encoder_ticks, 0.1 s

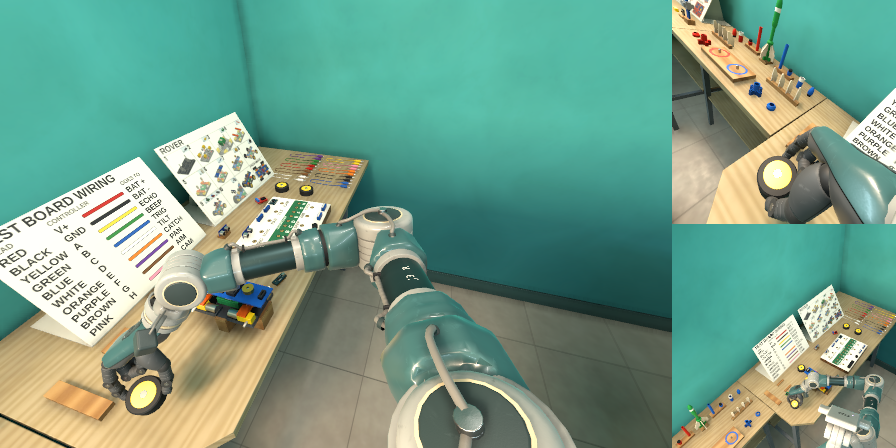R joints 68 53 -79 107 84 -50 11, 501 -65 861, -20 18 -96, 72 70 -2, 33, tips 15 14 124, 16 80 126, 6 45 63, -10 41 57, -21 41 51. Torso joints 646. Base. Head -53 37. Camera 105 -74 1382, 48 -64 -60, -80 -60 0
2819,2651,1154,3268,3007,1480,2171,33,15,14,124,16,80,126,6,45,63,-10,41,57,-21,41,51,646,0,0,2048,1441,2464

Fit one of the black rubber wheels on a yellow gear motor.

2888,2682,1125,3419,2737,1367,2397,18,17,40,119,18,54,121,6,45,63,-10,43,56,-21,42,50,646,0,0,2048,1443,2464
